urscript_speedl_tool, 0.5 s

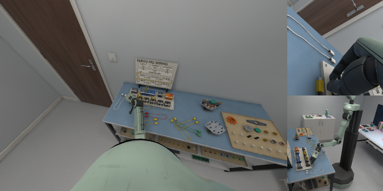R -134 808 610, 5 89 46, -74 -27 62, 0, tips 19 45 149, 22 67 151, 8 52 90, -13 48 80. Base. Head -8 50. Camera 854, 0 76 65, 100 0 0

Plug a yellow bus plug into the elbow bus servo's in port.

speedl(in_tool([-0.009, -0.001, 0.047, 0.04, 0.00, -0.39]), a=5)
rq_move(255)
set_thumb([0.000, 0.000, 0.000])
set_index([0.000, 0.000, 0.000])
set_middle([0.000, 0.000, 0.000])
set_ring([0.000, 0.000, 0.000])
set_base([0.000, 0.000, 0.000])
set_head([0.00, 0.00])
